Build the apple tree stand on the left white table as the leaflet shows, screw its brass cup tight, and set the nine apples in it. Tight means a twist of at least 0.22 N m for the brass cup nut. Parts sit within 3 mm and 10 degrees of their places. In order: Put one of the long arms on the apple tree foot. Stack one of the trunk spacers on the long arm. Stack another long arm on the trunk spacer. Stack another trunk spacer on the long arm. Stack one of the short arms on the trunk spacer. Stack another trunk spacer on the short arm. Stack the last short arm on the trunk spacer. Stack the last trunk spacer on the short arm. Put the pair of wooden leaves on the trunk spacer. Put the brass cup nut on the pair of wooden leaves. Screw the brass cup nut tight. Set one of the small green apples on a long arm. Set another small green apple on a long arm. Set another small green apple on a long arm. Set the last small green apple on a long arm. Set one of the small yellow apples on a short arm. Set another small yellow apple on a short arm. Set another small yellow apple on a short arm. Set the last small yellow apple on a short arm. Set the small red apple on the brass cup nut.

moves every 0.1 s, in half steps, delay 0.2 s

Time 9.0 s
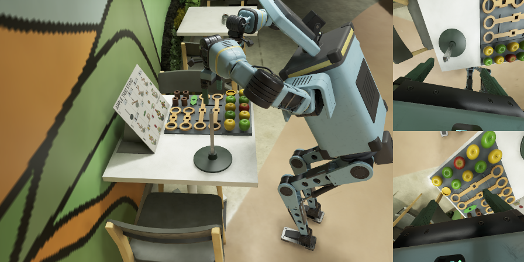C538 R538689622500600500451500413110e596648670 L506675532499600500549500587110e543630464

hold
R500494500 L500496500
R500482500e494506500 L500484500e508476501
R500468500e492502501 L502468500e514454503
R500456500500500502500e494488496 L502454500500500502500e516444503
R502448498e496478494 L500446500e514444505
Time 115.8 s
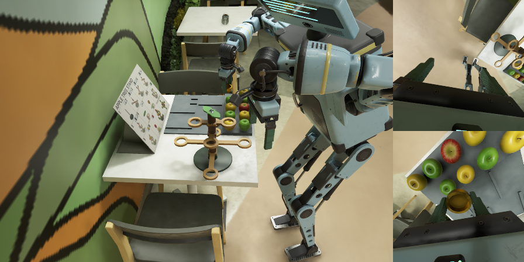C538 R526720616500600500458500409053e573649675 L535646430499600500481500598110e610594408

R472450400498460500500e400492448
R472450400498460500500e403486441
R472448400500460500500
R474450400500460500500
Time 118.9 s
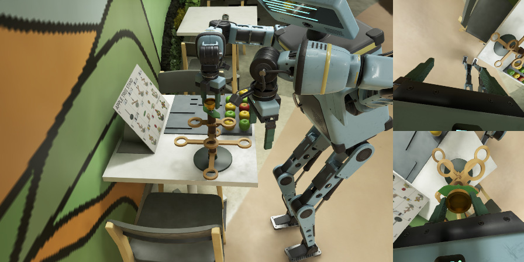C538 R503682523500600500579500438053e516637598 L535646430499600500481500598110e610594408

R500504500
hold
hold
R500504500500546500500
R500504500500592500500
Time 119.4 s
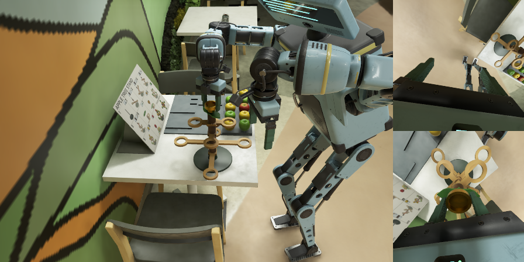C538 R503684523500600500579500438053e516637598 L535646430499600500481500598110e610594408

R500504500500608500500e500492500
R500504500502610500500
R500504500502612500500
R500504502500610500500e502488502
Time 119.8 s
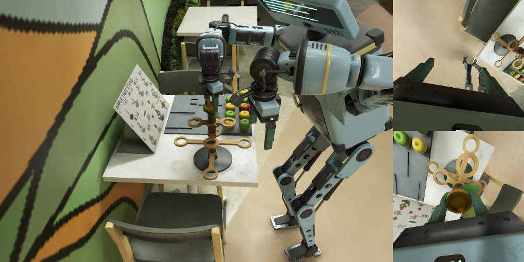C538 R503684522500600500525500403053e516636598 L535646430499600500481500598110e610595408

R500504502500610500500
R500504502502610500500
R500504502502610500500
R500504502500610500500
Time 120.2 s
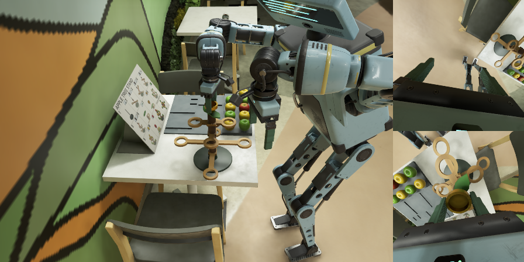C538 R503684522500600500445500417053e517634598 L535646429499600500481500598110e610594408

R500504504500612500500e502488502
R500504504502612500500
R500504504502610498500
R500504504500610500500e502488500
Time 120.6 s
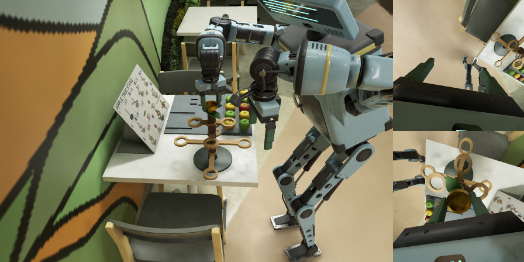C538 R503684522500600500403499475053e517632598 L535646429499600500481500598110e610594408

R502504504500610500500
R502504504502610498500
R502504504502610498500e504484500
R502504504500610500500
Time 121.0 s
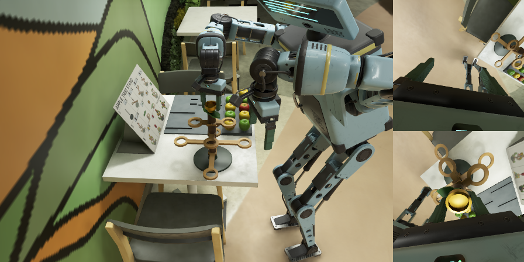C538 R503684522500600500423500564053e517629598 L535646429499600500481500598110e610594408

R502504504500610500500
R502504504502610498500
R502504504500610498500
R502504502500610500500e504482500
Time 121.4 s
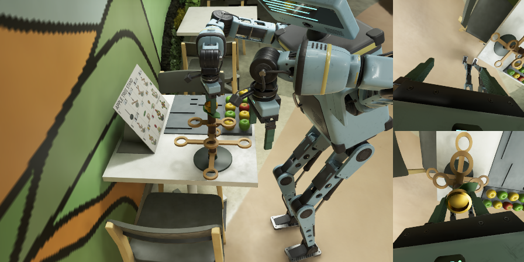C538 R503684522500600500496500600053e518625597 L535646429499600500481500598110e610594408

R502504502500610500500
R502504502500604500500
R502504502500564500500
R502502502500522500500
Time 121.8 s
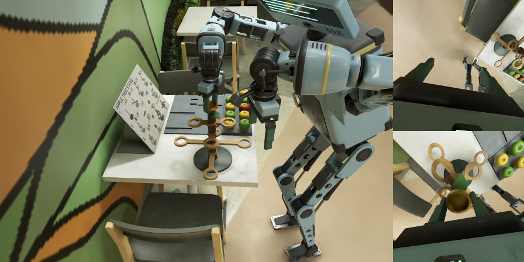C538 R503684522500600500571500571053e519622597 L535646430499600500481500598110e610594408

hold
hold
R502504502500500500511
hold
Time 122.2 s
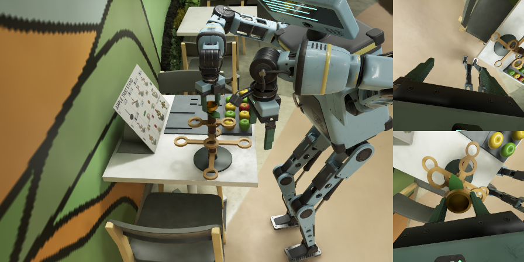C538 R503684523500600500583500556053e519621597 L535646430499600500481500598110e610594408

hold
hold
R500498498500494500500
R500500498500454500500
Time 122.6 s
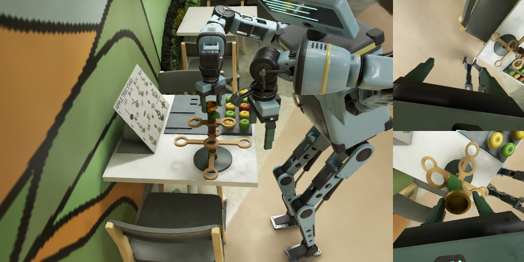C538 R503685523500600500583500556064e519622597 L535646430499600500481500598110e610594408

R500500500500414500500
R500500502500396500500e496512502
R500500500500392500500
R500500500500392500500
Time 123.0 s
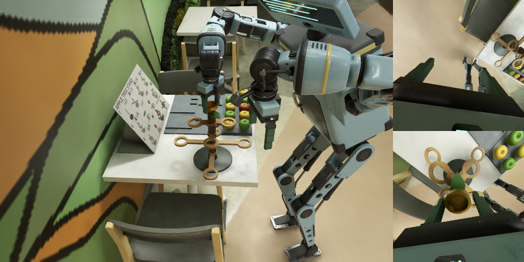C538 R503684523500600500551500586064e519624597 L535646430499600500481500598110e610594408

R500500500500392500500
R500502500500392500500
R500500500500392500500
R500500500500392500500e498508498
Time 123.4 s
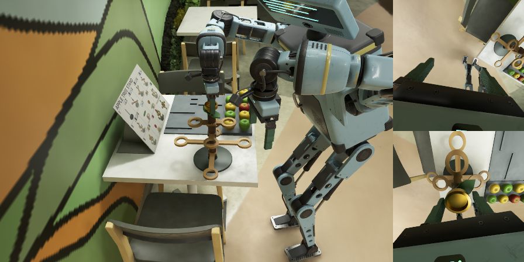C538 R503684523500600500480500598064e518627598 L535646430499600500481500598110e610594408

R500500498500394498500
R500500498500394500500
R500502500500392500500
R500500500500392500500
